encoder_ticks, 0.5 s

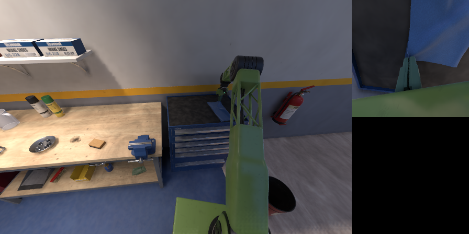R joints 5 58 66 0 56 -46, 1071 -93 975, 0 0 -100, -65 76 0, 1. Torso joints 724. Base. Head 8 42. Camera 23 206 1652, 74 10 -67, 14 -99 0
2109,2704,2802,2051,2686,1524,1,724,0,0,2048,2138,2525

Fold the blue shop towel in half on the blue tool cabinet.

2113,2724,2772,2051,2695,1520,16,724,0,0,2048,2139,2526
